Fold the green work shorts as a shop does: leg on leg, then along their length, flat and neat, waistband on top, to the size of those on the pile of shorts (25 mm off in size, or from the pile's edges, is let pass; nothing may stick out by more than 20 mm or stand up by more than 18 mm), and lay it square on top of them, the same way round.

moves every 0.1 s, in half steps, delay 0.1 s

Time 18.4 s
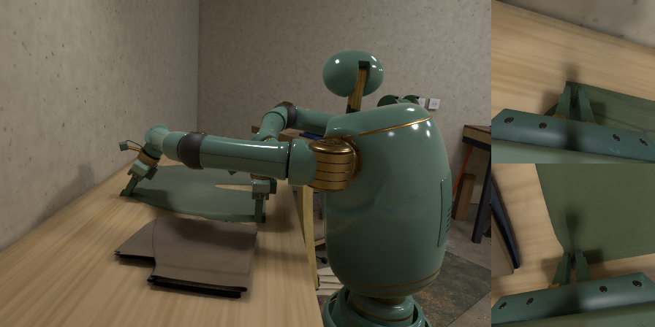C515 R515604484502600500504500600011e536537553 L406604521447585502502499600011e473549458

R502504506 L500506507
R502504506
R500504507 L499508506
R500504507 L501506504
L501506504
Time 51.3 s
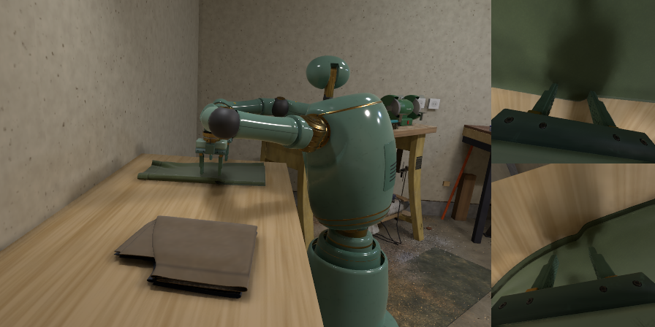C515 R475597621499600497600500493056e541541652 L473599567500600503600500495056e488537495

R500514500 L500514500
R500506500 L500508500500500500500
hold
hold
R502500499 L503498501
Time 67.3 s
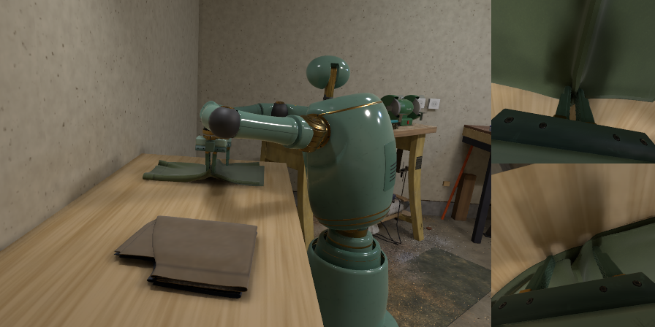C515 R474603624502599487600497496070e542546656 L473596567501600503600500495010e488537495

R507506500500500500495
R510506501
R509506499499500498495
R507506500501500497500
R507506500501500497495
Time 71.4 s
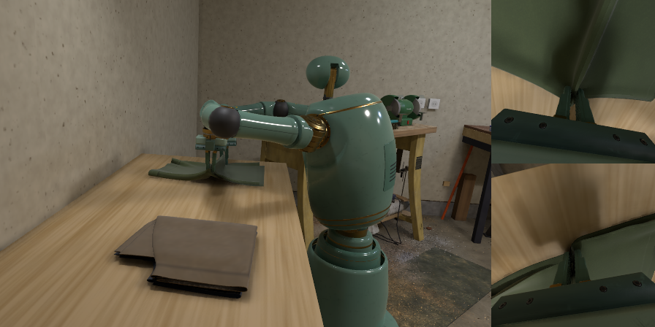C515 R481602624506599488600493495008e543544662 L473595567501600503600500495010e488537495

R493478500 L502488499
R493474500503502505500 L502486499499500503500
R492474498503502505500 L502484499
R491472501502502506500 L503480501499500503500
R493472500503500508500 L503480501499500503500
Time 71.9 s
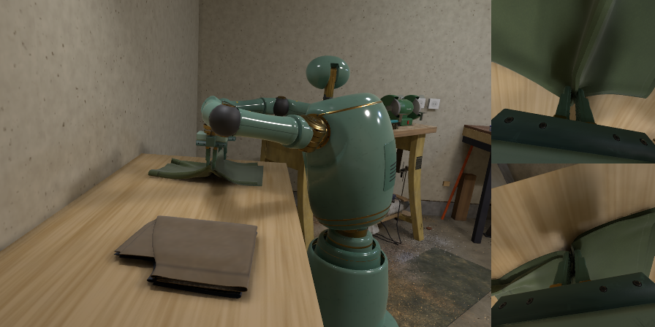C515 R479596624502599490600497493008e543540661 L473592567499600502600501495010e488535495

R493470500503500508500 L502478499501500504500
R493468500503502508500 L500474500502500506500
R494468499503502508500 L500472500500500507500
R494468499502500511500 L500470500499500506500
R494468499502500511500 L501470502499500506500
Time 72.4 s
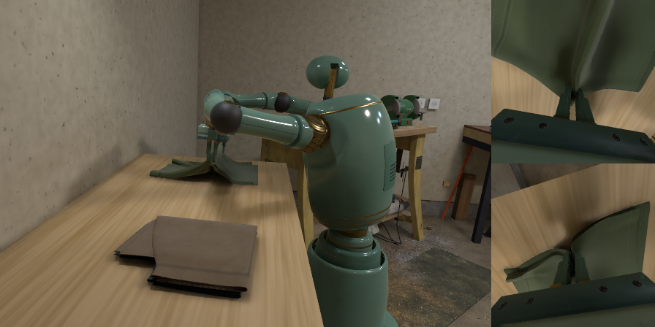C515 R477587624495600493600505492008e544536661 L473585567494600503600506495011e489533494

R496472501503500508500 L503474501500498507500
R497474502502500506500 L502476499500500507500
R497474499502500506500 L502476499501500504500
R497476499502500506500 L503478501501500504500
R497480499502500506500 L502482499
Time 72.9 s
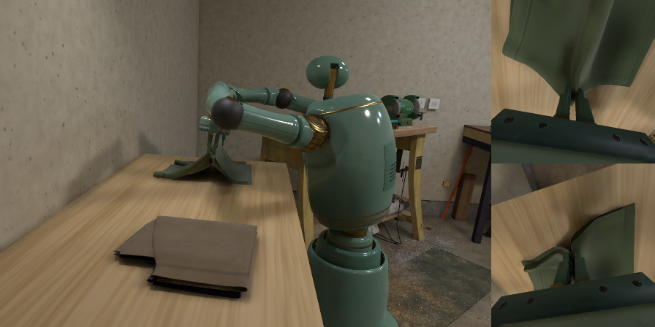C515 R476580624488599494599512493008e545531662 L473578567489599503599512495011e490531494

L502490499499500503500
R500496500
hold
hold
hold
R502490499499500503500 L500490500
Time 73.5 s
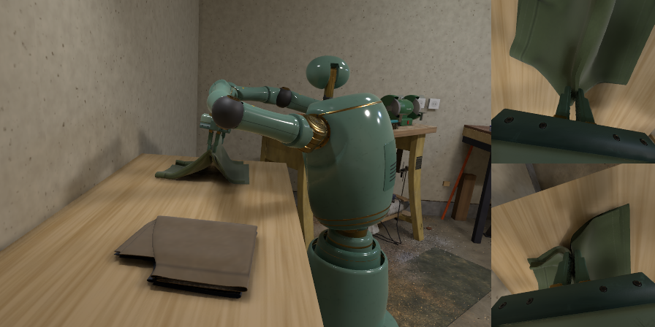C515 R475578624486599495599514493008e546530662 L473577567487599503599513495011e490530494

R502484499 L499484498499500503500
R502480499501500504500 L502480499501500504500
R502478499501500504500 L502480499501500504500
R500476500501500504500 L502476499499500506500
R500474500501500504500 L502474499499500506500
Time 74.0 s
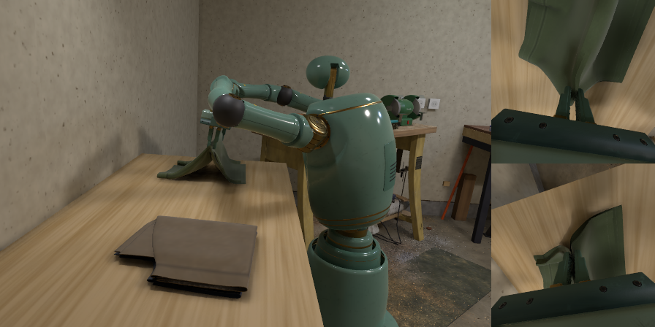C515 R475574624483598495598517493008e547528663 L473572567484599503599516495011e490528494

R501470502502500506500 L503472501501500504500
R501468502502500506500 L502470499501500504500
R502468499500500507500 L502470499500500507500
R502468499500500507500 L503470501500500507500e507480503
R500466500502500506500 L501466502500500507500
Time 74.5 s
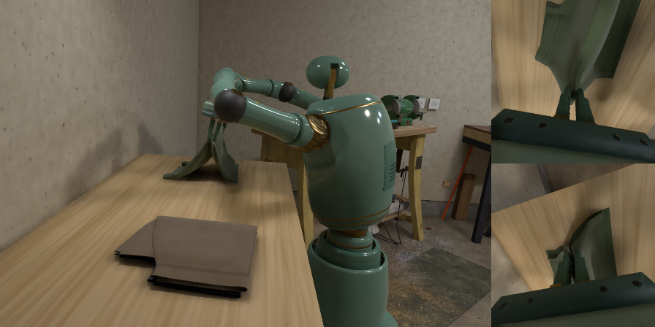C515 R475566624477597496597523493008e548524664 L473565567479598503598522495011e491525495

R502464499502500506500 L501464502500500507500
R501462497500500507500 L502464499500500507500
R502464499500500507500 L503464498500500507500
R502462499500500507500 L502462499500500507500e501492504
R502462499501500509500 L500462500500500507500
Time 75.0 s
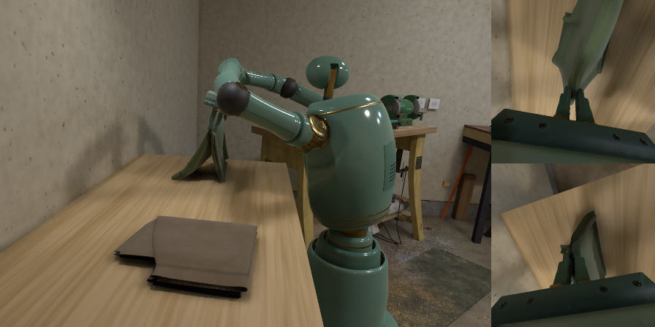C515 R475557624471596496596529493008e550519664 L473556567472596503596528495011e493520495

R500462500501500509500 L500464500500500507500
R500460500500500507500 L501462502500500507500
R502462499500500507500 L503462501500500507500e500490507
R503464501502502506500 L502464499500500507500e500492507
R501464502503502508500 L502464499498500508500
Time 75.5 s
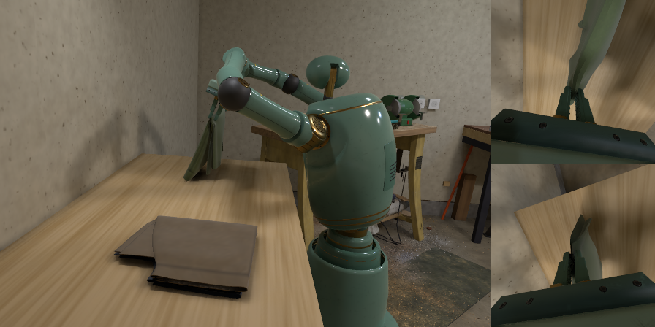C515 R475547624464593497593535493008e553514664 L473546568466594504594534495011e493517497

R502464499501500509500 L502464499498500508500
R502464499500500507500 L503466501500498507500
R500466500502500506500 L501468502502500506500
R500468500502500506500 L500468500502500506500
R502468499500500507500 L502468499500500507500
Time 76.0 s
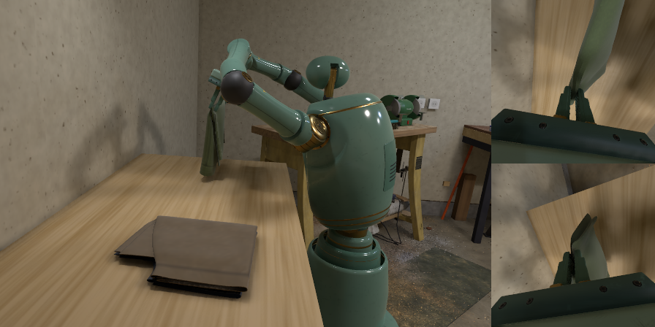C515 R475538624459591499591541493008e555510663 L472537568460592504592540495011e495513498

R503470501500500507500 L503472501500500507500
R501472502 L503474501499500506500
R500474500501500504500 L502476499501500504500
R502476499501500504500 L501476497501500504500
R502478499501500504500 L502478499501500504500
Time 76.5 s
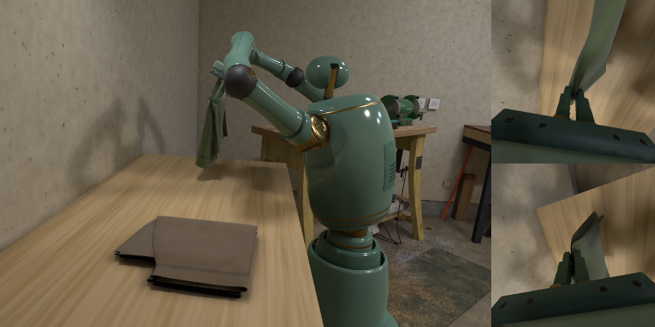C515 R475531624455589499589545493008e557507663 L472530568456590504590544495011e497509499

R502482499501500504500 L503482501
R502488499 L502490499499500503500
L502496499
hold
hold
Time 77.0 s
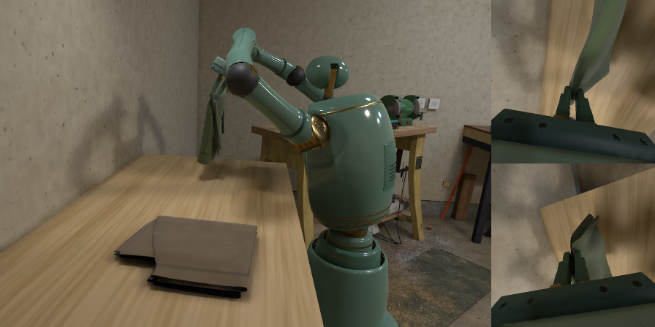C515 R475528624453588499588547493008e557505662 L472527568454589504588546495011e498507499

hold
hold
hold
B500501502
B498507509
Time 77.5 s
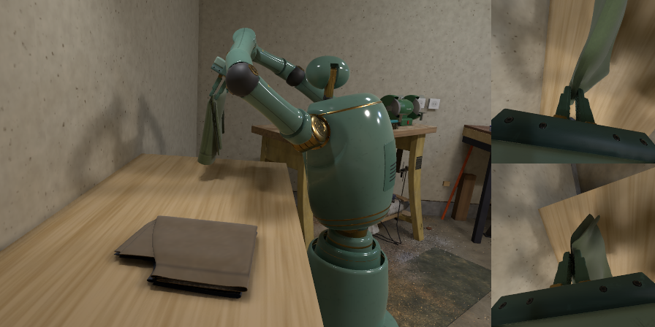C515 R475528624453588499588547493008e557505662 L472527568454589504588546495011e498507499

B495516520
B492524532
B489531542
B487536549
B485541555
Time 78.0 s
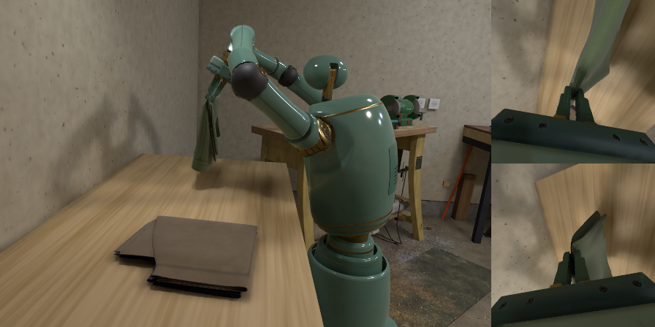C515 R468528601453588494588547502008e547505646 L471527544454589499589546504010e503507478

B484545560
B484545561
B484546561
B484543558
B486539553
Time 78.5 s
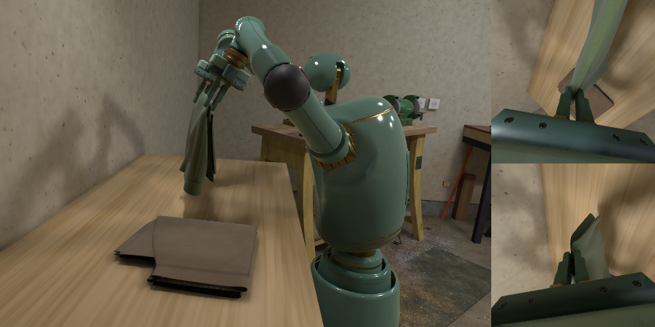C515 R461528537456588483585547523008e527505604 L477527483455589489585546525010e522507431

B488535547
B491527536
B493519526
B496512515
L502496503 B499507508
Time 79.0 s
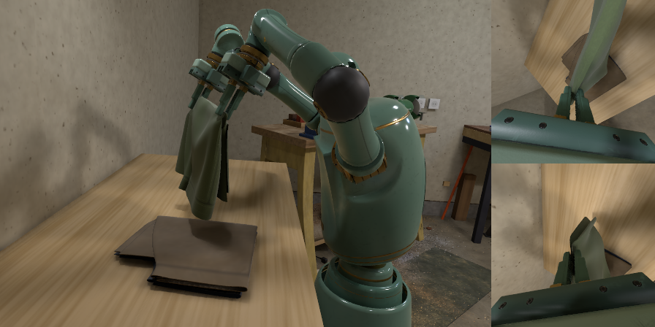C515 R464528500458588477581547535008e520505573 L488527449457589482581546537010e542507401

B503510513
B506520527
B507532541
B508542554
B510549563
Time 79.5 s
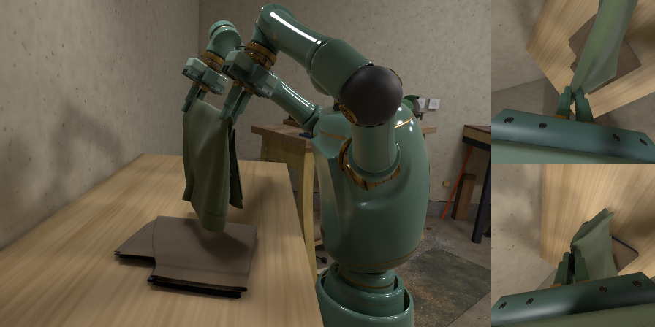C515 R463528474461588473577547542008e513505555 L492527426459589478577546545010e549507386

B511553569
B511555571
B510554569
B510550563
B509544556
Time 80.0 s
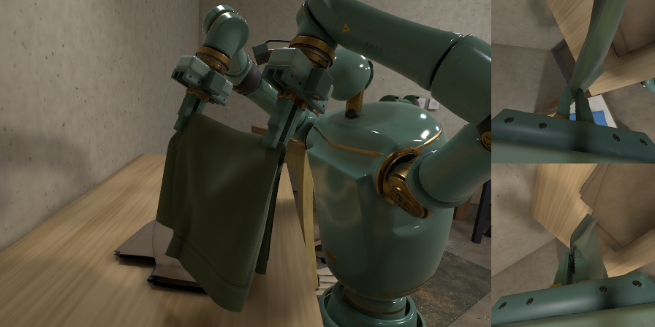C515 R473528408469588464564547561008e500505501 L513527369466589468563546563010e578507346

B507534545
B506524531
B503513516
hold
hold
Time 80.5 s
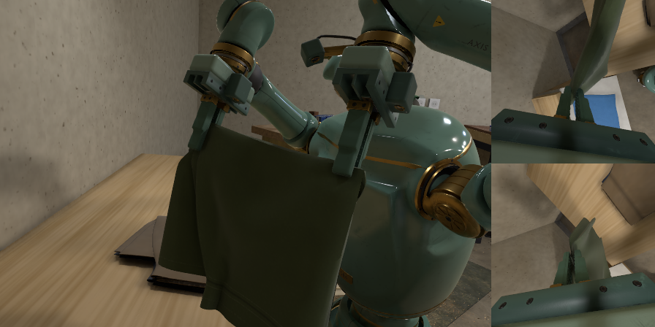C515 R484528378474588461556547568008e499505468 L528527344470589465554546570010e599507327

hold
hold
hold
hold
hold
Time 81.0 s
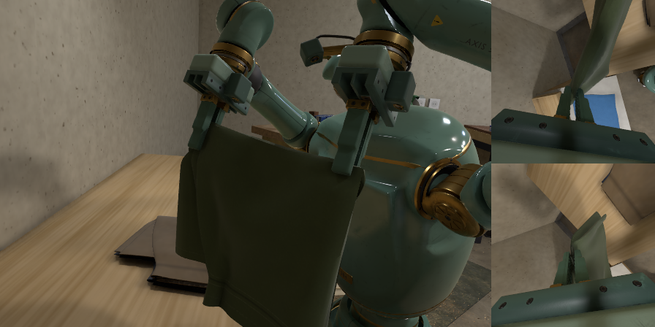C515 R484528379474588460556547568008e499505468 L528527345470589464555546570010e599507327

hold
hold
hold
hold
hold
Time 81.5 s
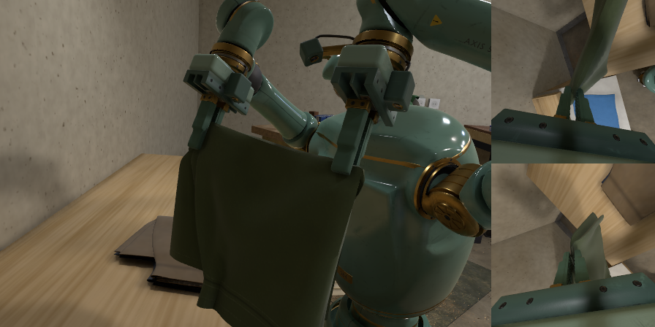C515 R483528379474588460556547568008e499505468 L528527345470589464555546570010e599507327

hold
hold
hold
hold
hold
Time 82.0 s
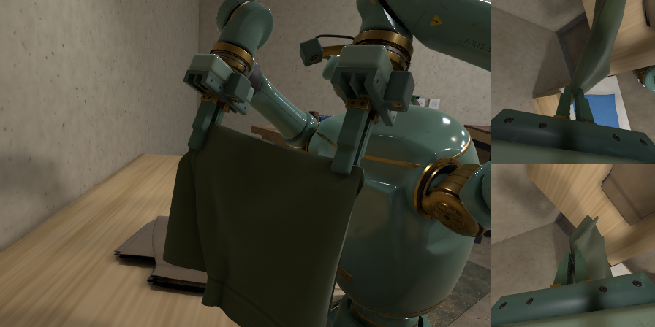C515 R483528379474588460556547568008e499505468 L528527345470589464555546570010e599507327

hold
hold
hold
hold
hold
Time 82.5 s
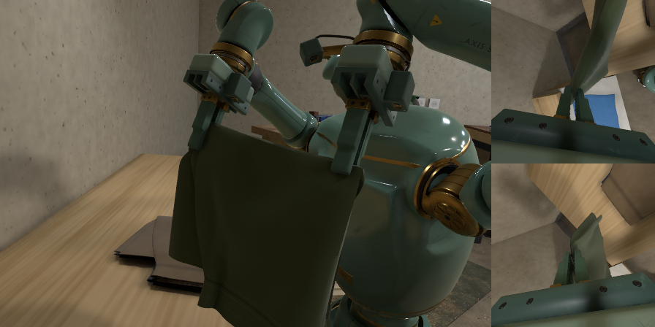C515 R483528379474588460556547568008e499505468 L528527345470589464555546570010e599507327

hold
hold
hold
hold
hold
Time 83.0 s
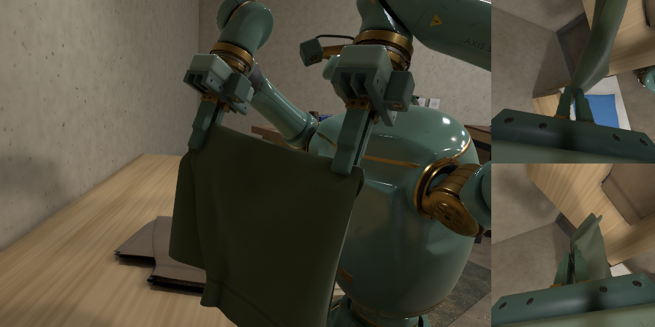C515 R483528379474588460556547568008e499505468 L528527345470589464555546570010e599507327

hold
hold
hold
hold
hold
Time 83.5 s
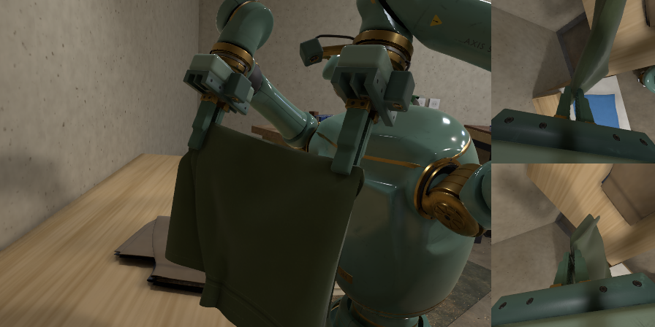C515 R483528379474588460556547568008e499505468 L528527345470589464555546570010e599507327

hold
hold
hold
hold
hold
